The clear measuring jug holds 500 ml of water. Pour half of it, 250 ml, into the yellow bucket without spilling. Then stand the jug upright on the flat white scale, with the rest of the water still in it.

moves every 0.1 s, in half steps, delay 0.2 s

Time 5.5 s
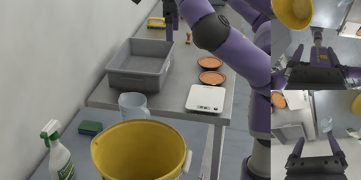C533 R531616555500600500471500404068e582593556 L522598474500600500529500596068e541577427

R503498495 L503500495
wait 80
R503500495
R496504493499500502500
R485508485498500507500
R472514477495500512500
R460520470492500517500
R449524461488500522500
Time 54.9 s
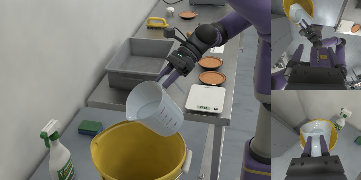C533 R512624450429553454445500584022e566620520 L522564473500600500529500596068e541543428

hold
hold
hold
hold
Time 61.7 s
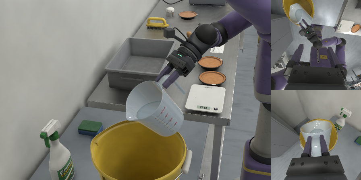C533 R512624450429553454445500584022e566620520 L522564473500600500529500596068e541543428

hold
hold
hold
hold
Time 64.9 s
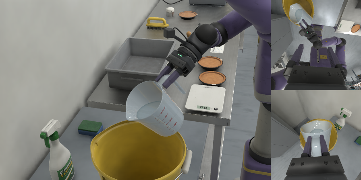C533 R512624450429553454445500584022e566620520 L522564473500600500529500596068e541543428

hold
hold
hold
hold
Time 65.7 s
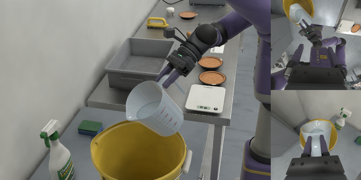C533 R512624450429553454445500584022e566620520 L522564473500600500529500596068e541543428

hold
hold
hold
hold
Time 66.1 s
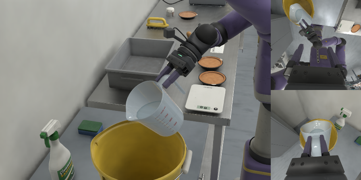C533 R512624450429553454445500584022e566620520 L522564473500600500529500596068e541543428

hold
hold
hold
hold
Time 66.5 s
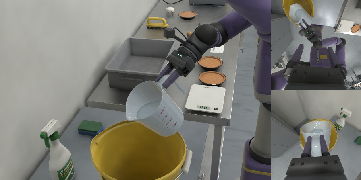C533 R512624450429553454445500584022e566620520 L522564473500600500529500596068e541543428

hold
hold
hold
hold
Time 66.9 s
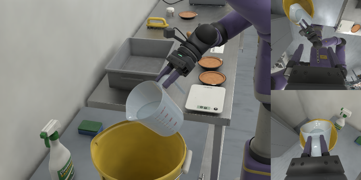C533 R512624450429553454445500584022e566620520 L522564473500600500529500596068e541543428

hold
hold
hold
hold
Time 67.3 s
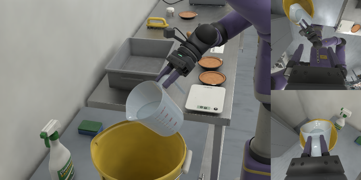C533 R512624450429553454445500584022e566620520 L522564473500600500529500596068e541543428

hold
hold
hold
hold
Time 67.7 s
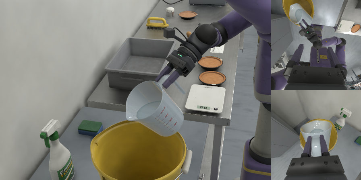C533 R512624450429553454445500584022e566620520 L522564473500600500529500596068e541543428

hold
hold
hold
hold
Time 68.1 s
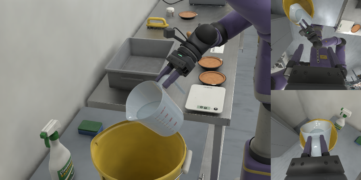C533 R512624450429553454445500584022e566620520 L522564473500600500529500596068e541543428

hold
hold
hold
hold
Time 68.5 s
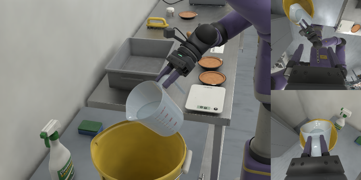C533 R512624450429553454445500584022e566620520 L522564473500600500529500596068e541543428

hold
hold
hold
hold
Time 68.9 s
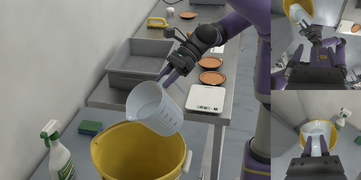C533 R512624450429553454445500584022e566620520 L522564473500600500529500596068e541543428

hold
hold
hold
hold
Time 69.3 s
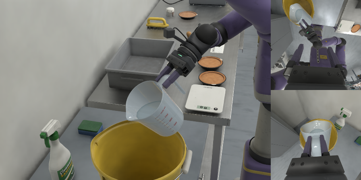C533 R512624450429553454445500584022e566620520 L522564473500600500529500596068e541543428

hold
hold
hold
hold
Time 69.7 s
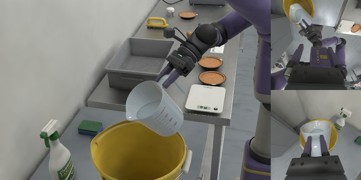C533 R512624450429553454445500584022e566620520 L522564473500600500529500596068e541543428

hold
hold
hold
hold
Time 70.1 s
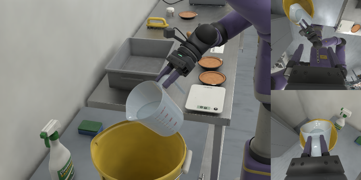C533 R512624450429553454445500584022e566620520 L522564473500600500529500596068e541543428

hold
hold
hold
hold
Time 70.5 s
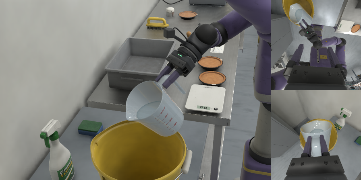C533 R512624450429553454445500584022e566620520 L522564473500600500529500596068e541543428

hold
hold
hold
hold
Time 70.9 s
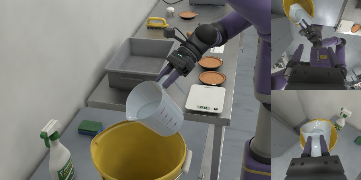C533 R512624450429553454445500584022e566620520 L522564473500600500529500596068e541543428

hold
hold
hold
hold
